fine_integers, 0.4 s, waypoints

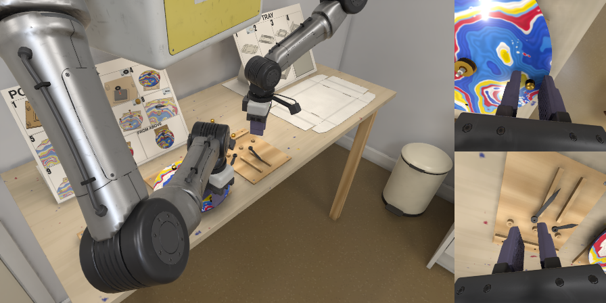R -51 -245 94, -1 0 -100, -29 96 0, 22. L -72 15 46, 0 -1 -100, -100 5 0, 27. Base. Camera -399 448 624, 43 -65 -63, -83 -56 1
-5071,-24520,9353,4643,-31022,-24,2176,-7241,1494,4628,21616,-22728,35,2670,0,0,0

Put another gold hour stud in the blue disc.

-4585,-24607,9203,4642,-31023,-25,2175,-7173,1612,5130,21616,-22736,44,1976,3,11,0
